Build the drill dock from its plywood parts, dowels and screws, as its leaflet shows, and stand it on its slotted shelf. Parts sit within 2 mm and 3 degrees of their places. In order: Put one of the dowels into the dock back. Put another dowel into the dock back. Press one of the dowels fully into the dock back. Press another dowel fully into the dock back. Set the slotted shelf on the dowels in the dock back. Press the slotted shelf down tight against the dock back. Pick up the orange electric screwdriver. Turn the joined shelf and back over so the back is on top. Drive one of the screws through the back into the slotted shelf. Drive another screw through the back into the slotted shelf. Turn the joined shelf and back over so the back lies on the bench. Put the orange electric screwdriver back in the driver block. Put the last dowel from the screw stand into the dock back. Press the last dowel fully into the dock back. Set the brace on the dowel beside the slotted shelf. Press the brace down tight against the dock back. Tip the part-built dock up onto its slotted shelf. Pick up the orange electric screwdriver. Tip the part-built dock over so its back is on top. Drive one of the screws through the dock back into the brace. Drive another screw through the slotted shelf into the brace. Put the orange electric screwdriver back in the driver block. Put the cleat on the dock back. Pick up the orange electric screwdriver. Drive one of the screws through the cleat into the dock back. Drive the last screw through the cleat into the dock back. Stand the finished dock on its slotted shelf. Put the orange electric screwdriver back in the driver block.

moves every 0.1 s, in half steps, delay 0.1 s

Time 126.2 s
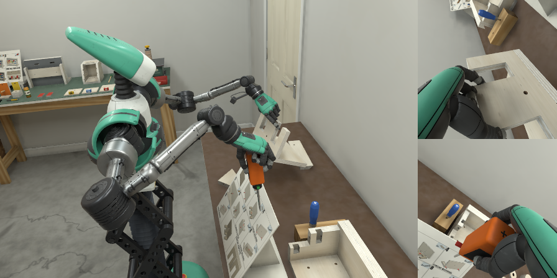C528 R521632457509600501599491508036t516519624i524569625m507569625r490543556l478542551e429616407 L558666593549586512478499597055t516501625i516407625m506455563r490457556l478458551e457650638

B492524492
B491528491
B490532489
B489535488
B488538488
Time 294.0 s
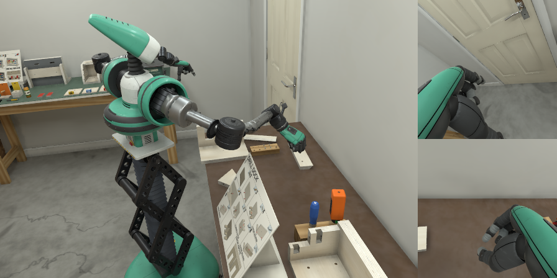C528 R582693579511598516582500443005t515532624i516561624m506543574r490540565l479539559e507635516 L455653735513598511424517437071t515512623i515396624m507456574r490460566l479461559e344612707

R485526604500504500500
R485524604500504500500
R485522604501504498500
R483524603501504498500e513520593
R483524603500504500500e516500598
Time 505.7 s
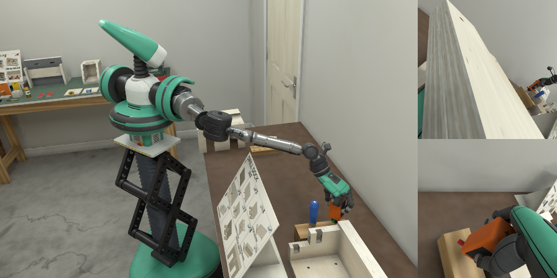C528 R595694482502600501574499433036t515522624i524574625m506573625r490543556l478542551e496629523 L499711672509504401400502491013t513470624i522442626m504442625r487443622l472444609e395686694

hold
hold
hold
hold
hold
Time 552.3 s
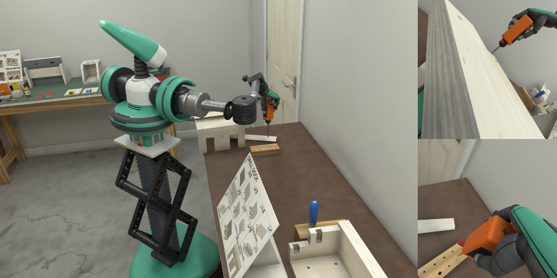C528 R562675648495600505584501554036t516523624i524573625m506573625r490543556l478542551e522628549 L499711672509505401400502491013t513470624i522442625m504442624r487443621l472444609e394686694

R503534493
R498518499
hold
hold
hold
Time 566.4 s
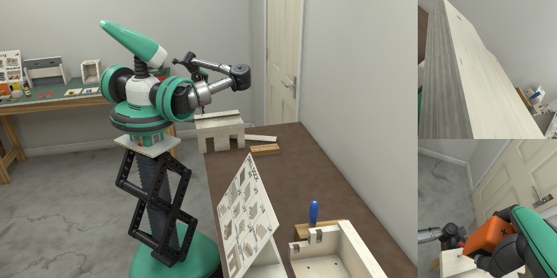C528 R472655698494600501549502587036t516521624i523572625m506572624r490543556l478542551e524617617 L499712672508500400400502492013t513470624i522443626m504442625r487442621l472444609e396686693

hold
hold
R498512495
hold
R498512495t505535488i499486497m500482494
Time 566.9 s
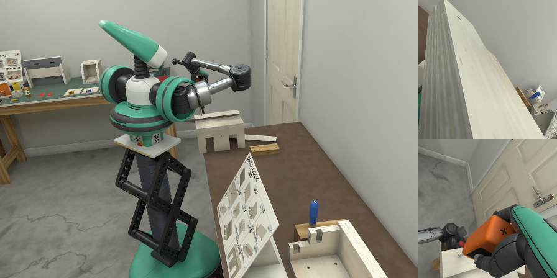C528 R472656698494600501549502587036t516521624i523572625m506572624r490543556l478542551e524618617 L499712672508500400400502492013t513470624i522443626m504442625r487442621l472444609e396686693

hold
hold
hold
hold
hold
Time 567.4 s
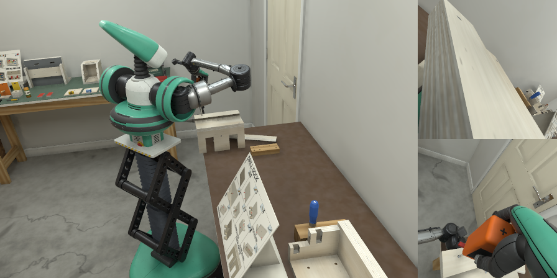C528 R472656698494600501549502587036t515521624i524572625m507573625r490543556l478542551e524618617 L499712672508500400400502492013t513470624i522443626m504442625r487442621l472444609e396686693

Li498516493r501503499
hold
hold
hold
R503512499497502503500
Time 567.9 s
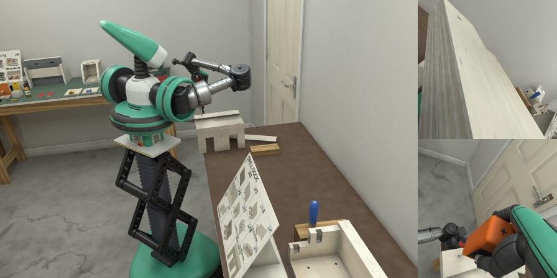C528 R472656698494600501549502587036t515521624i524572625m507573625r490543556l478542551e524618617 L499712672508500400400502492013t513470624i522443625m504442625r487442621l472444609e396686693

R506512501496502505500
R508512501496502505500
R506512501494502504500
R503510499t508535487m498481493
R499510497
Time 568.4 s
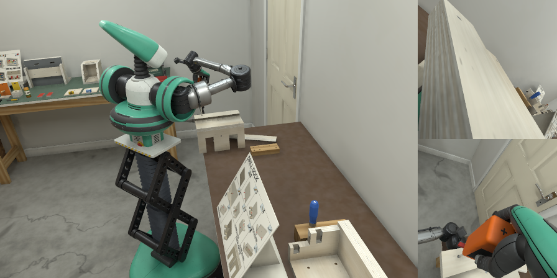C528 R473656699491600498549506587036t514521624i524572625m507573625r490543556l478542551e525618617 L499712672508500400400502492013t513470624i522443625m504442625r487442621l472444609e396686693

hold
hold
hold
hold
hold
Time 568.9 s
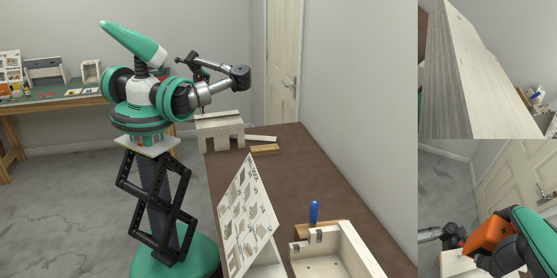C528 R473656699491600498549507587036t516522624i524572625m506573625r490543556l478542551e525618617 L499712672508500400400502492013t513470624i522443625m504442625r487442621l472444609e396686693

hold
hold
hold
hold
hold
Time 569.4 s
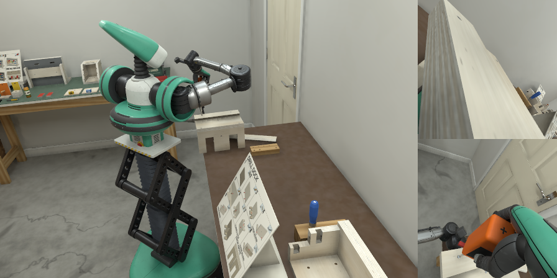C528 R473656699491600498549507587036t516522624i524572625m506573625r490543556l478542551e525618617 L499712672508501400400502492013t513470624i522443625m504442625r487442621l472444609e396686693

R498512495
hold
Rt505534488i498485496
hold
hold
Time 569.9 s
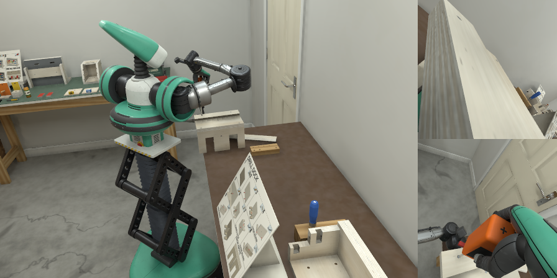C528 R473656699491600498549507587036t516522624i524572625m506573625r490543556l478542551e525618617 L499712672508500400400502492013t513470624i522443625m504442625r487442621l472444609e396686693

hold
R498512495
hold
hold
hold
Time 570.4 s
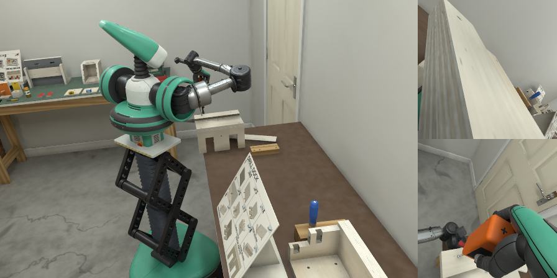C528 R473656699491600498549507587036t516522624i524572625m506573625r490543556l478542551e525618617 L499712672508500400400502492013t513470624i522443625m504442625r487442621l472444609e396686693

Lt503464484l503505498
R498512495
hold
hold
R500514496
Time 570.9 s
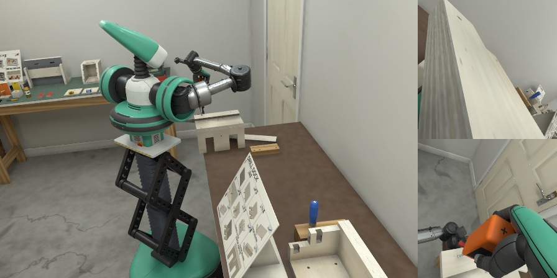C528 R473656699491600498549507587036t516522624i524572625m506573625r490543556l478542551e525618617 L498712672508500400400502492013t514470624i522443625m504442625r487442621l473444609e396686693

hold
hold
hold
hold
hold
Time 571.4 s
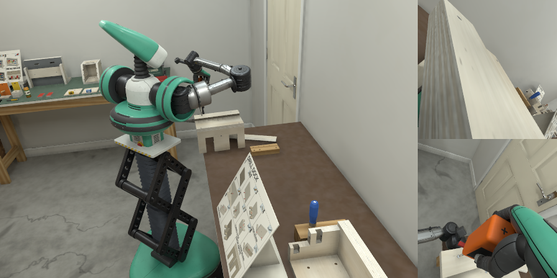C528 R474657699491600498549507587036t516522624i524572625m506573625r490543556l478542551e525619617 L498712672508500400400502492013t514470624i522443625m504442625r487442621l473444609e396686693

hold
R498512495
hold
Ll501505498
hold
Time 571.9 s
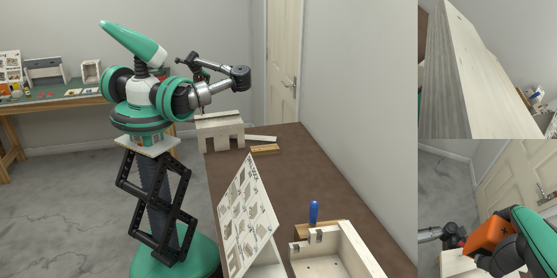C528 R474657699491600498549507587036t515522624i524572625m506573625r490543556l478542551e525619617 L498712672508500400400502492013t514470624i522443625m504442625r487442621l473444609e396686693

hold
hold
hold
hold
hold
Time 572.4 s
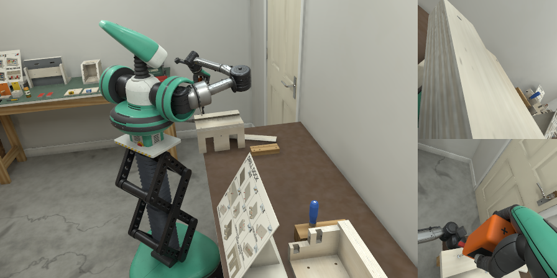C528 R474657699491600498549507587036t515522624i524572625m506573625r490543556l478542551e525619617 L498712672508500400400502492013t514471624i522443625m504442624r487442621l472444609e396686693

R498512495
hold
hold
hold
hold
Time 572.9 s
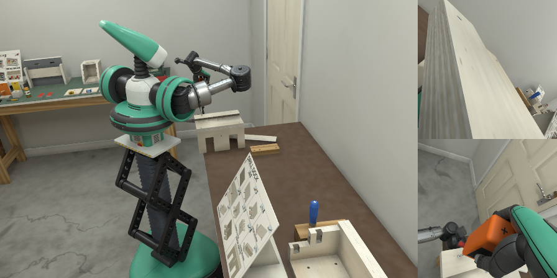C528 R473657699491600498549507587036t515522624i524572625m506573625r490543556l478542551e525619617 L498712672508500400400502492013t514471624i522443625m504442624r487442621l472444609e396686693

hold
hold
hold
R499514497
hold
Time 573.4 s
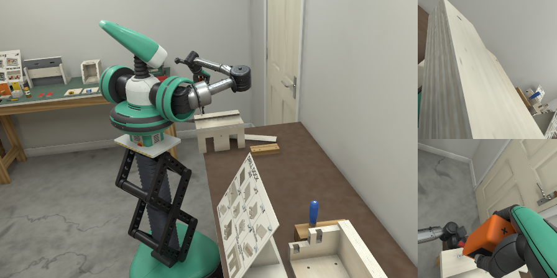C528 R473657699491600498549507587036t515522624i524572625m506573625r490543556l478542551e525619617 L498712672508500400400502492013t514471624i522443625m504442624r487442621l472444609e396686693

R498514495
hold
hold
hold
R500514496
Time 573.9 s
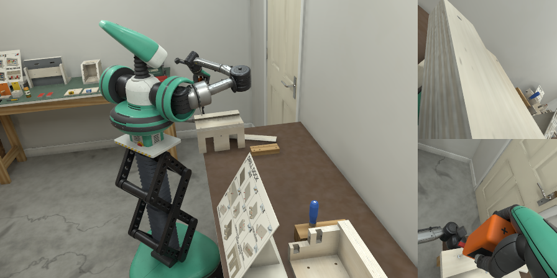C528 R473657699491600498549507587036t515522624i524572625m506573625r490543556l478542551e525619617 L498712672508500400400502492013t514471624i522443625m504442624r487442621l472444609e396686693

hold
hold
hold
hold
hold
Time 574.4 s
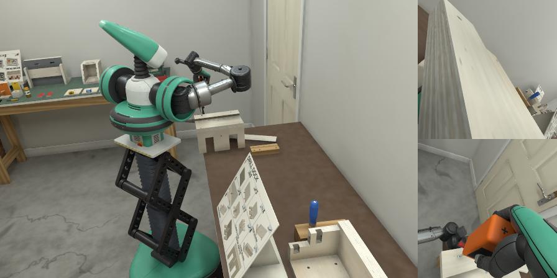C528 R474657699491600498549507587036t515522624i524572625m506573625r490543556l478542551e525619617 L498712672508500400400502492013t514471624i522443625m504443624r487442621l472444609e396686693

R498514495
hold
hold
hold
hold
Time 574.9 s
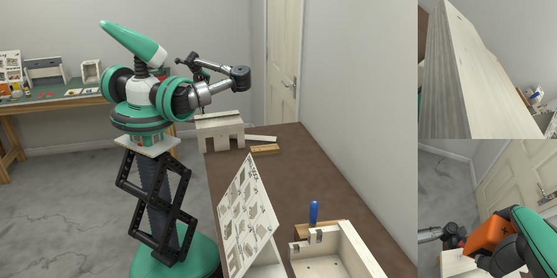C528 R473657699491600498549507587036t515522624i524572625m506573625r490543556l478542551e525619617 L498712672508500400400502492013t514471624i522443625m504443624r487442621l472444609e396686693

hold
hold
hold
hold
hold
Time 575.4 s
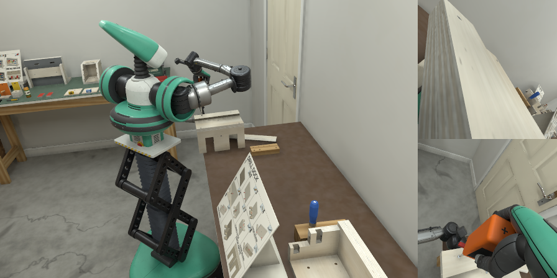C528 R473657699491600498549507587036t515522624i524572625m506574625r490543556l478542551e525619617 L498712672508500400400502492013t514471624i522443625m504443624r487442621l472444609e396686693

Lt503463484m500509496l500505498
hold
hold
hold
hold
